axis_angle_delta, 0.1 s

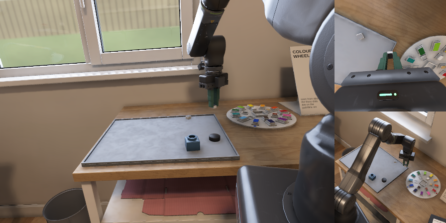R 644 190 69, 0 -1 -100, 69 -72 0, 15. Base. Camera -145 159 312, 91 27 -32, 26 -96 -7

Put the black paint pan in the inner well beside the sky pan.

position: 0.1 -2.9 0.1; rotation: 0.00 0.00 -1.00 18.0; gripper: 1.0
base: 0.0 0.0 0.0
